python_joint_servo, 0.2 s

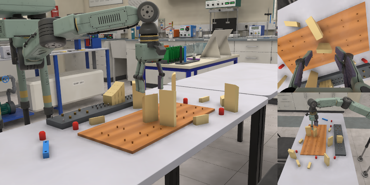R joints 21 108 -95 52 -72 97 53, 881 64 888, 0 0 -100, -37 -93 0, 69. Torso joints 550. Base. Camera 1468 -701 1081, -63 75 -22, 77 64 -4
arm.servo_j([0.369, 1.890, -1.664, 0.906, -1.264, 1.695, 0.921])
arm.gripper.move(0.069)
torso.move(0.550)
base.move(0.000, 0.000, 0.000)

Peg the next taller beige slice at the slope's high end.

arm.servo_j([0.379, 1.873, -1.670, 0.931, -1.271, 1.673, 0.931])
